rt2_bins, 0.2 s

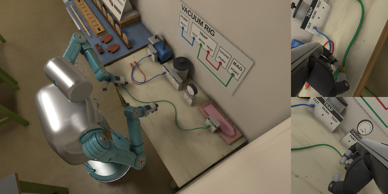R 432 -127 93, 12 0 -99, 99 2 12, 14, tips 17 26 106, 17 68 108, 6 43 74. L 380 218 13, 8 19 -98, -93 37 0, 4, tips 18 -32 106, 18 -59 108, 7 -44 66. Base. Camera 197 -573 1179, 21 45 -87, 86 -51 -6

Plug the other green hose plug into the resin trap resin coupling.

0 128 128 128 128 128 128 218 128 128 128 128 128 128 128 128 128 128 128 134 128 128 128 250 128 128 128 128 128 128 128 128 128 128 128 128
